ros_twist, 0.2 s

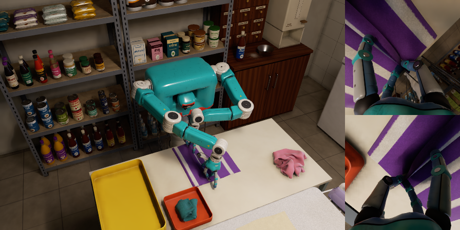R 576 -68 28, 0 -24 -97, 0 97 -24, 0, tips 0 -5 123, 75 0 122, 0 7 123, -75 0 122. L 308 -70 26, 0 -25 -97, 0 -97 25, 0, tips 0 5 122, 76 0 122, 0 -7 122, -75 0 122. Base. Camera 1437 -592 1307, -72 27 -64, 37 93 -2

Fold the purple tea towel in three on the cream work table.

right_twist: {linear: {x: -0.001, y: 0.003, z: 0.038}, angular: {x: 0.00, y: 0.00, z: 0.00}}
right_gripper: {position: 0.000}
right_thumb: {thumb_x: 0.000, thumb_y: 0.000, thumb_z: 0.000}
right_index: {index_x: 0.000, index_y: 0.000, index_z: 0.000}
right_middle: {middle_x: 0.000, middle_y: 0.000, middle_z: 0.000}
right_ring: {ring_x: 0.000, ring_y: 0.000, ring_z: 0.000}
left_twist: {linear: {x: 0.000, y: 0.008, z: 0.033}, angular: {x: 0.00, y: 0.00, z: 0.00}}
left_gripper: {position: 0.000}
left_thumb: {thumb_x: 0.000, thumb_y: 0.000, thumb_z: 0.000}
left_index: {index_x: 0.000, index_y: 0.000, index_z: 0.000}
left_middle: {middle_x: 0.000, middle_y: 0.000, middle_z: 0.000}
left_ring: {ring_x: 0.000, ring_y: 0.000, ring_z: 0.000}
cmd_vel: {linear: {x: 0.000, y: 0.000}, angular: {z: 0.00}}
